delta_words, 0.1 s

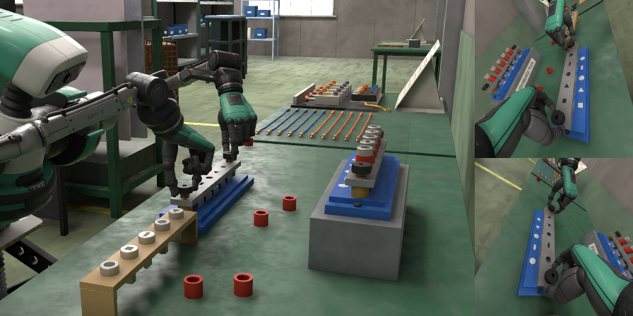R -98 331 1026, -2 100 -1, 65 2 76, 22, tips 14 21 124, 15 73 126, 7 43 69, -9 40 61, -21 39 56. L -14 328 1275, -1 100 1, -30 -1 95, 21, tips 18 -22 124, 15 -72 125, 6 -43 68, -9 -40 60, -21 -40 54. Base. Camera 410, 0 26 97, 100 0 0

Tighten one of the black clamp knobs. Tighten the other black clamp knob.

R up 1 tipaway 1 ccw 28t500500500i500500500m499500505r500500501l501500502 L left 1 ccw 26 open 2t499501500i500500500m500500504r500500502l501502503 B500500500
